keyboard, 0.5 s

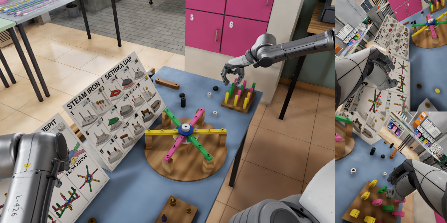R 282 702 1006, 0 100 0, -88 0 48, 24, tips 15 31 134, 25 71 135, 7 71 135, -11 43 71. L -288 560 405, 0 100 0, 7 0 -100, 32, tips 15 -27 134, 25 -75 135, 7 -75 135, -11 -44 71. Base. Camera 804, -1 66 76, 100 2 0

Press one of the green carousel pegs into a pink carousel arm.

R> a2 f22 w1 x20 thumb 1 16 -4 index -1 -8 -2 middle -1 -8 -3 ring -1 0 -4 L> x1
